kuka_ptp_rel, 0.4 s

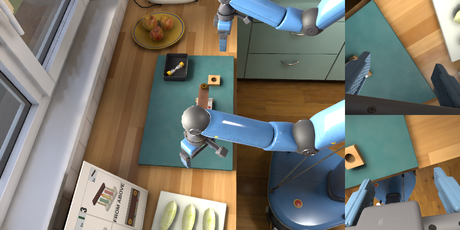R joints 2 26 86 0 -112 -2, 579 -229 147, 0 0 -100, 0 -100 0, 94. L joints 11 27 87 0 -114 -45, 573 311 161, 0 -1 -100, 57 82 -1, 94. Torso joints 843. Camera 457 696 1066, 23 -48 -85, -96 -26 -11

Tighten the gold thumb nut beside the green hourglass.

L: PTP_REL {A1 1.93, A2 0.14, A3 -0.52, A4 0.07, A5 0.53, A6 1.72}
